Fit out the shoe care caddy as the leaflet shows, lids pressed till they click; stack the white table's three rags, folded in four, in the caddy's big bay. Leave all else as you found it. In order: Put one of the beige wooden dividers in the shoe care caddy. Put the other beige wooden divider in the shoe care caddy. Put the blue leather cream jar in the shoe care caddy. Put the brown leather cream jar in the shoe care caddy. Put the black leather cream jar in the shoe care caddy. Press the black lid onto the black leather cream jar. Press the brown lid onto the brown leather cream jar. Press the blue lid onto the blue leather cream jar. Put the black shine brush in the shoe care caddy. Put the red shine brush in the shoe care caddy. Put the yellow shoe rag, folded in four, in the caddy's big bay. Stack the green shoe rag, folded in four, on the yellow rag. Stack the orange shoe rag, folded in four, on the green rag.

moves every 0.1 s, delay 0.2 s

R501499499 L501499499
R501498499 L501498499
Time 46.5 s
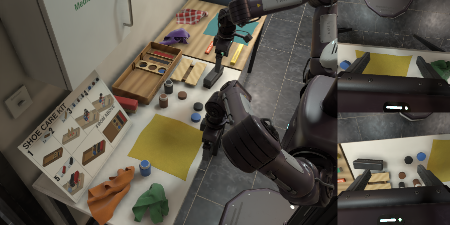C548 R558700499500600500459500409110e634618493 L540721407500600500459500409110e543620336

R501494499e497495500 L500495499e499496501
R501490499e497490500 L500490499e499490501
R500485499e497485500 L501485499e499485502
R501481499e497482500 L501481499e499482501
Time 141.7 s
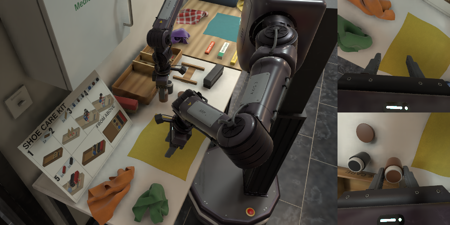C548 R495737493500600500490500401043e519631553 L500726408465594500501500600059e542624342

R487489536500506500500
R485491540500507500500
R485492541500507500500e511491518
R486493541500506500500e511491517
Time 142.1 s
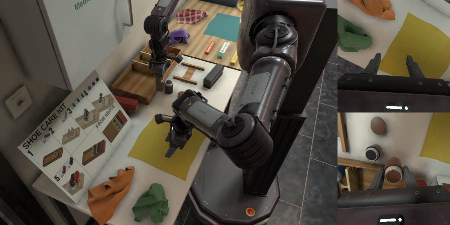C548 R491730504500600500483500402043e522626561 L500726408465594500501500600059e542624342

R488494540500506501500e512495516
R491495538500505500500e511496514
R494498537500505500500e510496512
R496500536500505500500
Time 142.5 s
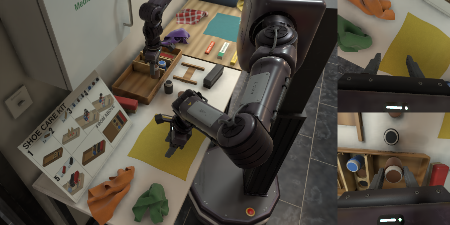C548 R484727522500600500473500404043e529622570 L500726408465594500501500600059e542624342

R495499535500505501500
R496499535500504500500
R496500534501504500500
R497501532501504500500
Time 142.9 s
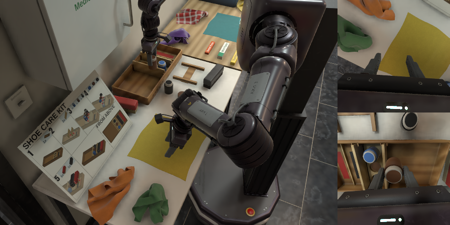C548 R481727538500600499465499406043e534621576 L500726408465594500501500600059e542624342

R498503529500504500500
R500507521e501500501
R502511513
R502514507
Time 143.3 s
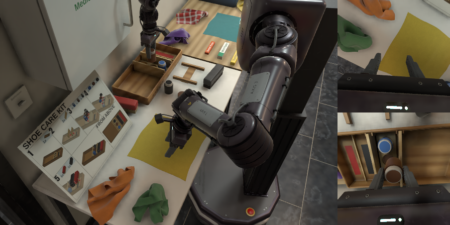C548 R480728553500600500460500408043e538621580 L500726408465594500501500600059e542624342

R503515505
R502516502
R501516500
R502514499
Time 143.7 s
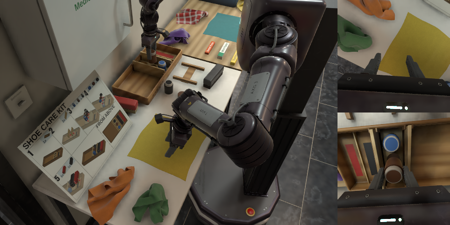C548 R480734557500600500459500409043e538623579 L500726408465594500501500600059e542624342

R501511500
R501507500
hold
hold
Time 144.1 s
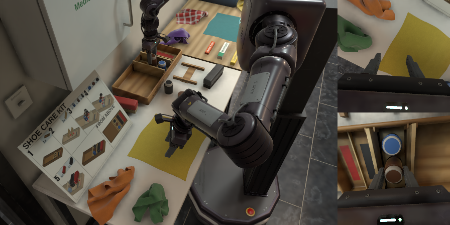C548 R480741557500600500459500409043e537627577 L500726408465594500501500600059e542624342

R501499500
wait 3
R501499499
R501500498
R501501499
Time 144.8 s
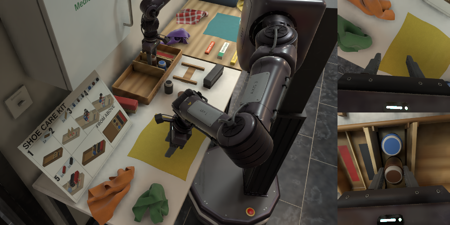C548 R480742557500600500459500409043e536627577 L500726408465594500501500600059e542624342

R501502500
R501502500
R501502500
R501502500
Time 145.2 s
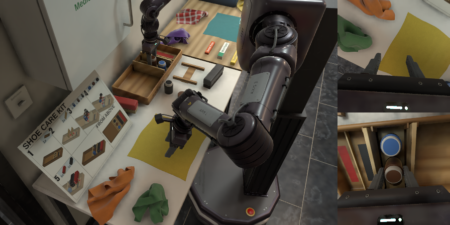C548 R480743557500600500459500409043e536628577 L500726408465594500501500600059e542624342

R501502500
R501502500
R501502500
R501503500
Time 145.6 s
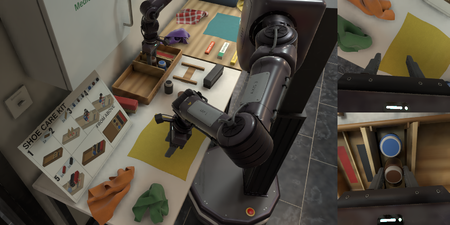C548 R480744557500600500459500409043e536629576 L500726408465594500501500600059e542624342

R501503500
R501502500
R501501500
R501502500
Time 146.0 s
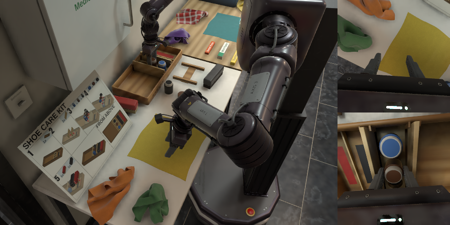C548 R480746557500600500459500409043e535630576 L500726408465594500501500600059e542624342

R501502500
R501499500
hold
hold
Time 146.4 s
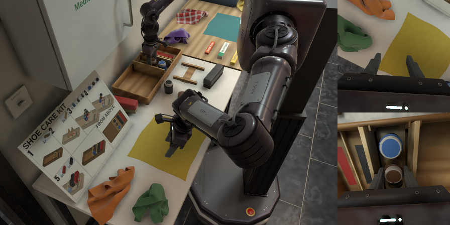C548 R480747557500600500459500409043e535630575 L500726408465594500501500600059e542624342

hold
hold
hold
R501499500500500500514
R501499500500501500507
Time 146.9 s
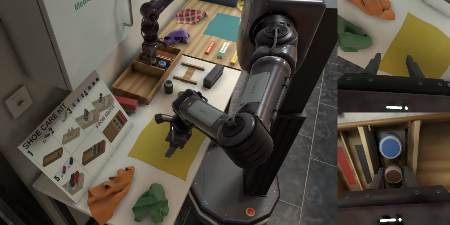C548 R480747557500600500459500409043e535630576 L500726408465594500501500600059e542624342

hold
hold
hold
hold
hold
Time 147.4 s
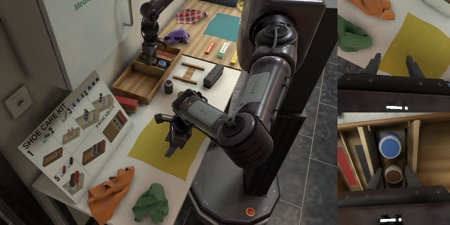C548 R480747557500600500459500409050e535630576 L500726408465594500501500600059e542624342

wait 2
R501497500
R502490500
R502483500
R501479499
R502477497500499500505
R505480490500498501500
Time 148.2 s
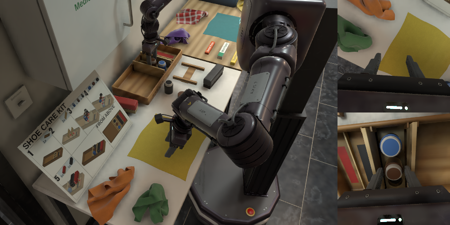C548 R480743557500600500459500409050e537628577 L500726408465594500501500600059e542624342

R508485481501496502500
R512490471501495503500
R514493465501494504500e498496499
R515496463502493504500
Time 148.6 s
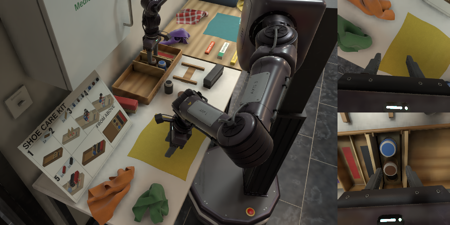C548 R482734552498600501462500408055e539624580 L500726408465594500501500600059e542624342

R515497464502493504503
R517500468501494504500
R517503472500495504500
R517504476500495503500
